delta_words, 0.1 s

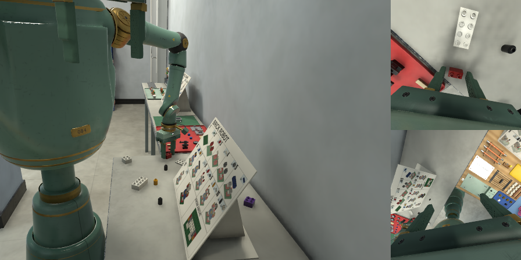R -129 39 430, 0 100 0, -56 0 -83, 110. L -96 547 1164, 0 100 0, -64 0 -76, 48. Base. Camera 567, 2 34 94, 100 -6 0

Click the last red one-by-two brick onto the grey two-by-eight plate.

R right 0 L right 0 close 40 B500500500
